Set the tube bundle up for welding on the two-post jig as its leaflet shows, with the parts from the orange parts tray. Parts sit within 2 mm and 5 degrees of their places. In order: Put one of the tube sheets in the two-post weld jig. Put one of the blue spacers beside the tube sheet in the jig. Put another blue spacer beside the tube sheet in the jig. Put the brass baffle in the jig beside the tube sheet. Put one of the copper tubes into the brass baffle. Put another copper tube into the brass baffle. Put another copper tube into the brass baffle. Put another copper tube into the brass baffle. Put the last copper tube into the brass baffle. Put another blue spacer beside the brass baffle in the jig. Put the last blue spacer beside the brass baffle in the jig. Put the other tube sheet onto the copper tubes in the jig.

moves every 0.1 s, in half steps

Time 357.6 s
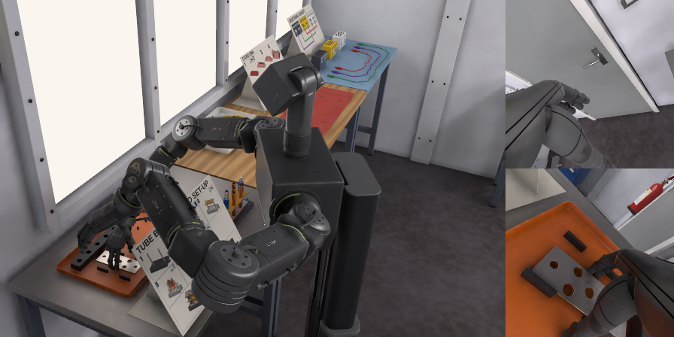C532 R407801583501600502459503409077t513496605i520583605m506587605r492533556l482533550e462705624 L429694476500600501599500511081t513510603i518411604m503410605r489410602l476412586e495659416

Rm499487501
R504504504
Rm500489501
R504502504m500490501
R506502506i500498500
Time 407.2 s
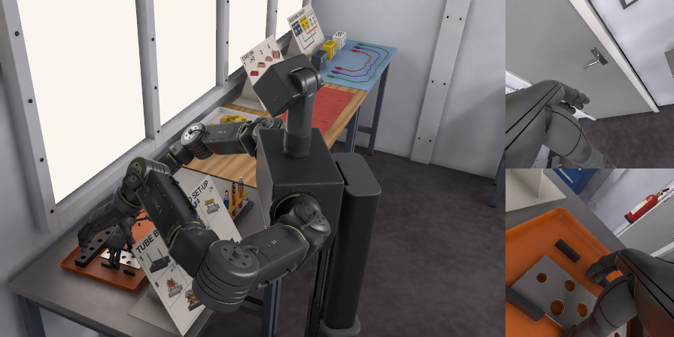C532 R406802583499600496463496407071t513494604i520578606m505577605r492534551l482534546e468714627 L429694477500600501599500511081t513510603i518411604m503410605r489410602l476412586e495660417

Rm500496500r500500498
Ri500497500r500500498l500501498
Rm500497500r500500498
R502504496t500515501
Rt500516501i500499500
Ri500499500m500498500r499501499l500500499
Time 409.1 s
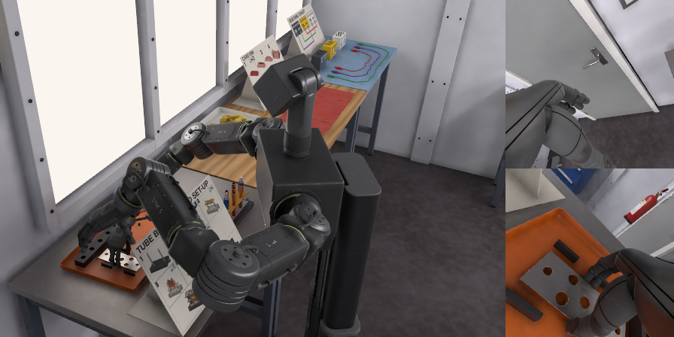C532 R406801583498600496462496407050t513506604i520568606m505567605r491536548l482535544e468714627 L429694477500600501599500511081t513510603i518411604m503410605r489410602l476412586e495660417

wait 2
R503500497t500506500i500499500m500499500
R504494499500500500500t501500500i500501500m500499500l500501500
R504490502504500499500t500499500m500501500
R507490507509500497500t500498500i500502500m500502500
R507494507510500496500t500498500i500503500m500503500
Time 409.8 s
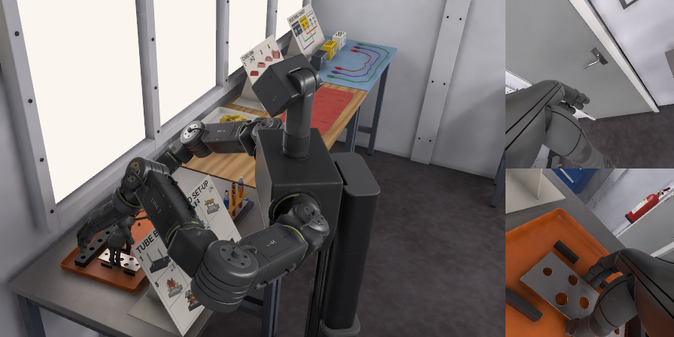C532 R406801583499600498463498407052t513504604i520569606m505568605r491535549l482535544e468712628 L429694477500600500599500511081t513510603i518411604m503410605r489410602l476412586e495660417

R506500506510500496500t500497500i500503500m500503500
R504504504t500493500i500509500m500510500r500500502l500499502
R506506506t500495500i500509500m500511500r500500503l500499503
R507506510t500498500i500508499m500511500r500500503
R508504514i500502499m500504500r500500503l500500502
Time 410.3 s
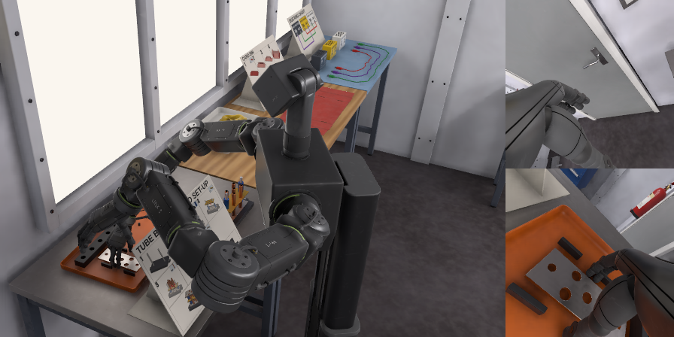C532 R407801584501600502462502407069t513498604i520580606m505580605r491535552l482534547e467711627 L429694477500600501599500511081t513510603i518411604m503410605r489410602l476412586e495660417

R509500516m500499500
R509500516i500499500l500500501
R508500514r500499502l500499502
Ri500497501m500497501
R503498503496500501500r500499502
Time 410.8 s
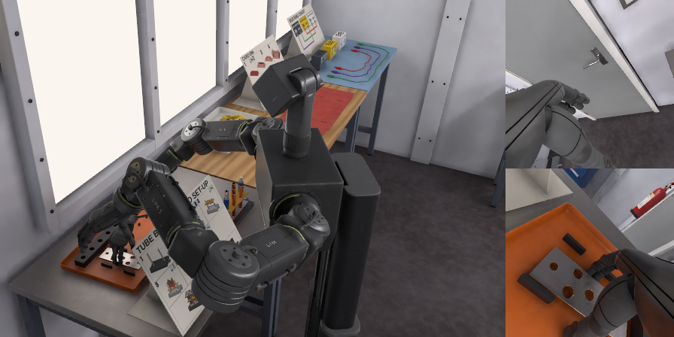C532 R408801587501600502463502407070t513499604i520581605m505582605r492534555l482533549e468711629 L429694477500600501599500511081t513510603i518411604m503410605r489410602l476412586e495660417

R502496496491500503500m500496501
R500498489490500504500
R498500486490500504500
R495502483493500504500i499500500m500500499
R495504483i500501500m500501499
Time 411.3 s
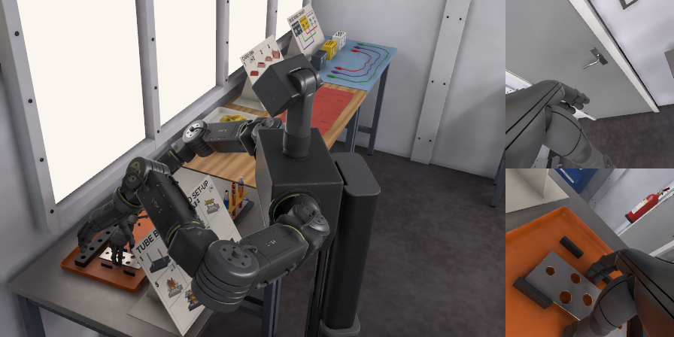C532 R408801585499600496463496407067t513499604i520579606m505578606r492534556l482533550e469713629 L429694477500600500599500511081t513510603i518411604m503410605r489410602l476412586e495660417

R496502484
R498502486m500501500
R499502490t500504501
R499504493t500505501
R500504494t500506501
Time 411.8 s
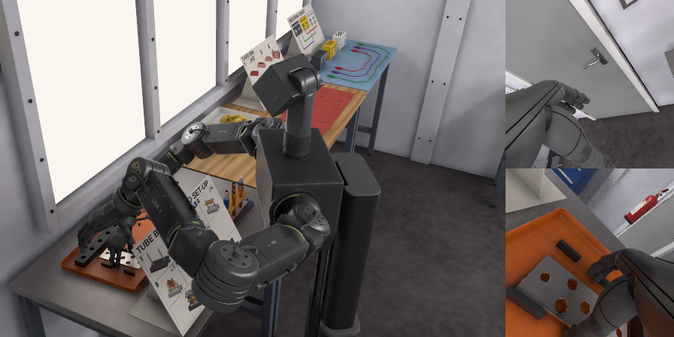C532 R407802583498600496463496407072t513494604i520580606m505579605r492534556l482533550e468714628 L429694477500600501599500511081t513510603i518411604m503410605r489410602l476412586e495660417

Rt500508501
R502504496i500499500m500498500
Rt500512502i500497500m500496500r500500498l501500499
Rt500514502i500496500m500495500l501500498
Rt500513502m500497500r500500497
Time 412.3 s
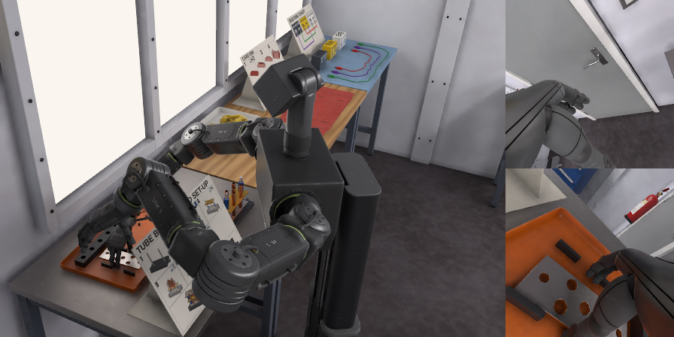C532 R407802583498600497462496407068t513496604i520576606m505575605r492534554l482533548e468713627 L429694477500600501599500511081t513510603i518411604m503410605r489410602l476412586e495660417

Rt500511501i500499500m499500500l500500498
Rt500508501i500501500m500502500r500500498l500500498
Rt500512501i500499500m500498500r500500498
Rt500516501i500496500m500495500r500500498l500500498
Rt500517501r500500498
Rt500517501i500496500m500496500r500500498l500501498
R502506496496500501500t501517500i500497500m500497499r500500498
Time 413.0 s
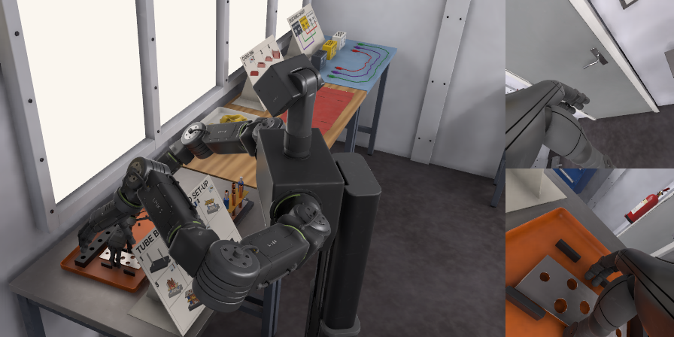C532 R407802583498600497462497407060t512499604i520572606m505571605r492534550l482533545e468713627 L429694477500600501599500511081t513510603i518411604m503410605r489410602l476412586e495660417

R502506496t501517500i500497500m500497499r500501498
Rt501517500i500497500m500497500l500501499
Rt500517500i500497500m500497500r500501499l500501499
Rt500517500i500497500m500497500r500501499
Rt500517499i500497499m500497499
Rt501517499r500501499
Rt501517499i499497500m500497500
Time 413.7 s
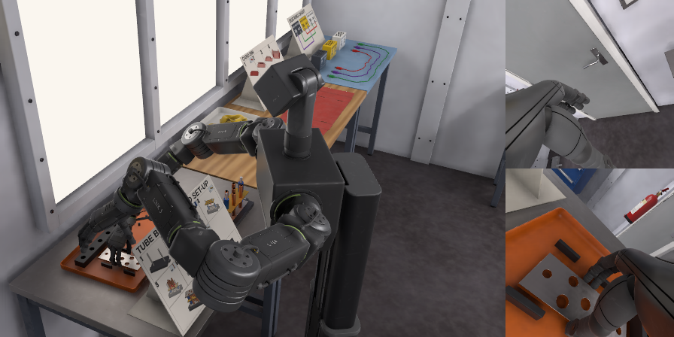C532 R406801583498600496462496408050t513504604i520567605m505566604r492536547l482535543e468713627 L429694477500600501599500511081t513510603i518411604m503410605r489410602l476412586e495660417

Rt501517499m500496500
Rt500514499i500498500m500497500
Rt500512500i500499500m500498500r500500501l500500501
Rr500500502l500499501
Rl500499502
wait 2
R503506497501500499500
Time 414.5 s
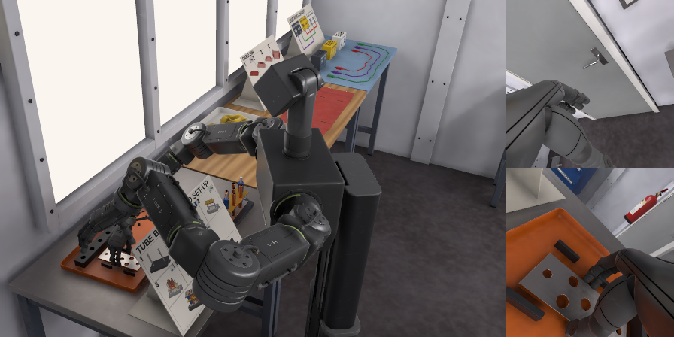C532 R406801583498600496462496408050t512504604i520567605m505566605r492536549l482534545e468714627 L429694477500600501599500511081t513510603i518411604m503410605r489410602l476412586e495660417

R503506497504500499500
hold
hold
R506504500
R507504504t501514500i500497500m500497500r500499500
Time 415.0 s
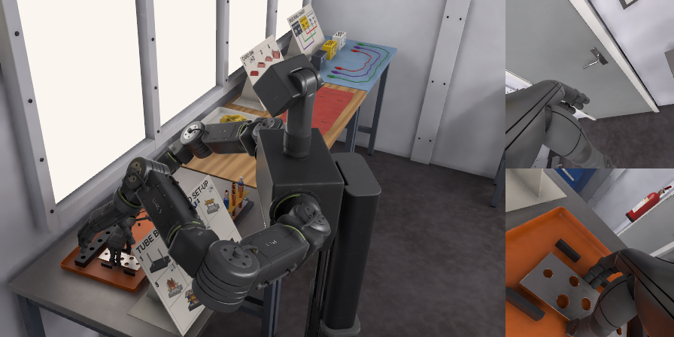C532 R406802583499600498462498407050t512505604i520567605m505567605r492536549l482534545e468713627 L429694477500600501599500511081t513510603i518411604m503410605r489410602l476412586e495660417

R507504507t501515500m500496500l501500499
R508504509t501514499i500496499m500495499r500500499
R510506510
R508506512t501509500i500496500m500495500
hold
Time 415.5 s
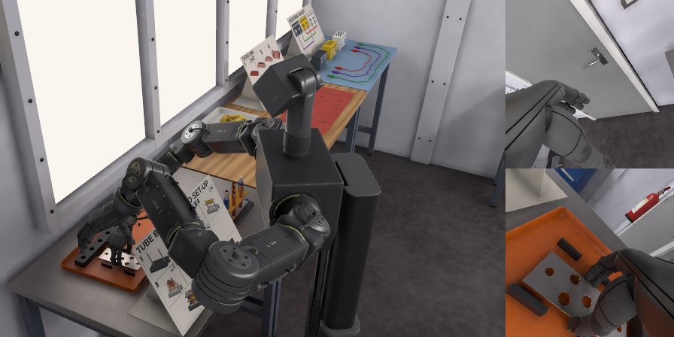C532 R407801584499600498462497407049t512508604i520570605m505569605r492535549l482534544e468713628 L429694476500600501599500511081t513510603i518411604m503410605r489410602l476412586e495660417

hold
Rm500493499r500500501l500500501
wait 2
R506500503t500504500i500497500m500497500
R504494502501500499500t499500500i500501500m500500501r500500499l500500499
R504492507503500497500t500499500m500501500
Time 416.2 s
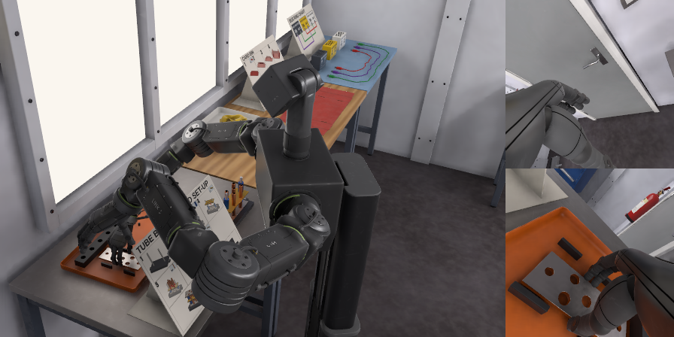C532 R407801584499600498462497407049t512508605i520570606m506570605r492535550l482534545e469712629 L429694476500600501599500511081t513510603i518411604m503410605r489410602l476412586e495660417

R504492510506500497500t500498500i500502500m500502500
R504496510509500497500t500497500i500502500m500502500
R503500506509500497500t500497500i500503500m500502500
R504504504t500492500i500509500m500509500r500500502l500500501
R506506506t500489500i499512500m500514500
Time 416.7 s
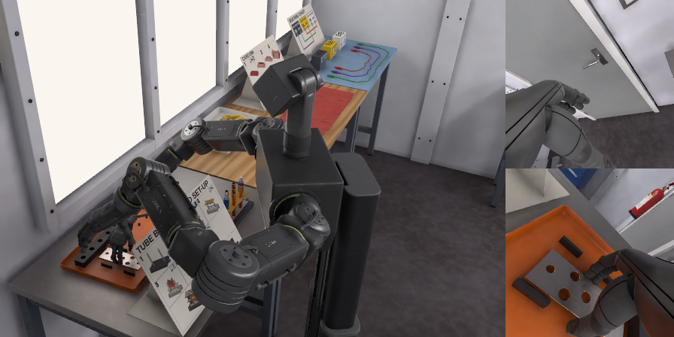C532 R408800586500600502462502407058t512504605i520576606m506574605r492535549l482534544e468710629 L429694477500600501599500511081t513510603i518411604m503410605r489410602l476412586e495660417

R507506510i499511499m499515500r500497503l500499504
R505502511i500504499m499508499r500498503
R507498513i500499500m499500500r500499503
R508498512t501500500i500499500m500497500r500500502
R508498512i500500499m501497500r500500502l500500501
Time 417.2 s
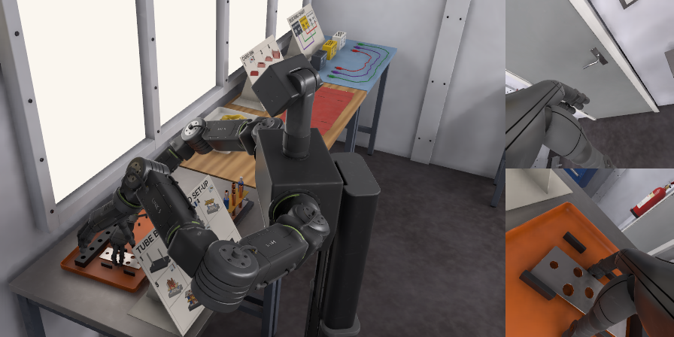C532 R408801588501600502462502407077t512495605i520583606m505587605r492533553l482533548e469710630 L429694477500600501599500511081t513510603i518411604m503410605r489410602l476412586e495660417

Ri500501498m501498500r500500502l500500502
R503498497496500501500i501502498
R499498484491500503500i501501498
R495498474490500504500
R495500472490500504500i500500501
